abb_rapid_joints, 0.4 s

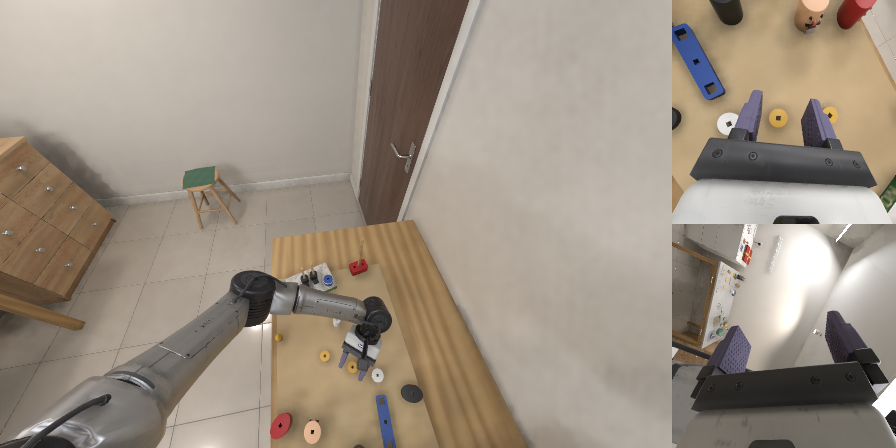R joints 139 6 9 103 143 -54 102, -157 -241 988, -85 49 -20, -41 -35 84, 94. L joints 50 15 -90 81 -87 95 -117, 326 26 82, -71 5 -70, 7 100 0, 50. Torso joints 489. Base. Head 25 51. Camera 229 32 833, 57 27 -78, 43 -90 0
T_ROB_R: MoveAbsJ [138.8,6.5,8.8,102.7,143.4,-53.6,102.2], vmax, fine, tool0;
T_ROB_R: g_MoveTo 94.0;
T_ROB_L: MoveAbsJ [49.9,15.0,-89.9,80.5,-86.6,94.7,-117.2], vmax, fine, tool0;
T_ROB_L: g_MoveTo 50.0;
Set_torso [489.1];
Set_base [0.0,0.0,0.0];
Set_head [25.3,51.1];

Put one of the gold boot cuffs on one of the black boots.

T_ROB_L: MoveAbsJ [49.8,14.8,-90.0,80.7,-86.8,94.5,-116.9], vmax, fine, tool0;
Set_base [-0.1,-0.1,0.0];
